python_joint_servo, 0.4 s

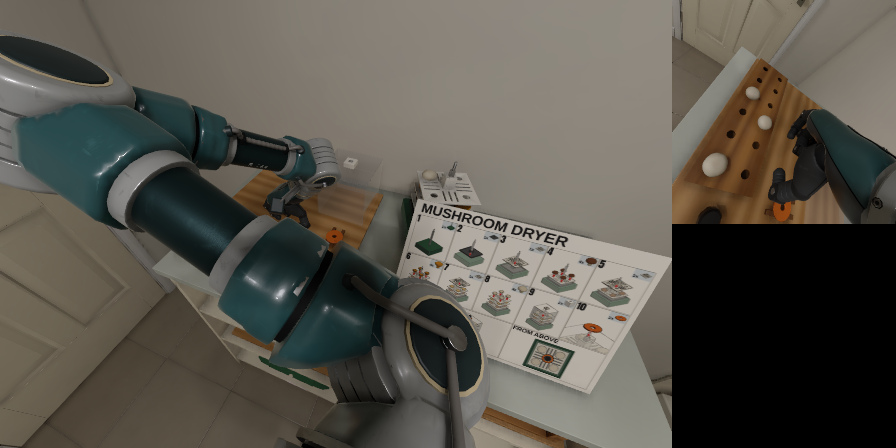R joints 115 0 112 125 -64 -71 -125, 358 -454 158, -5 -5 -100, 98 -17 -4, 30, tips 16 16 107, 16 78 107, 6 44 74, -10 40 66, -21 39 60. Torso joints 738. Base. Head -68 45. Camera 84 -79 612, 26 -65 -71, -93 -37 0
arm.servo_j([2.000, 0.006, 1.956, 2.186, -1.110, -1.247, -2.183])
arm.gripper.move(0.030)
arm.move_thumb(0.016, 0.016, 0.107)
arm.move_index(0.016, 0.078, 0.107)
arm.move_middle(0.006, 0.044, 0.074)
arm.move_ring(-0.010, 0.040, 0.066)
arm.move_little(-0.021, 0.039, 0.060)
torso.move(0.738)
base.move(0.000, 0.000, 0.000)
head.move(-1.186, 0.785)

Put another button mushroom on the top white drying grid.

arm.servo_j([1.867, 0.054, 2.113, 2.209, -1.038, -1.431, -2.521])
arm.move_thumb(0.015, 0.016, 0.107)
arm.move_index(0.015, 0.078, 0.107)
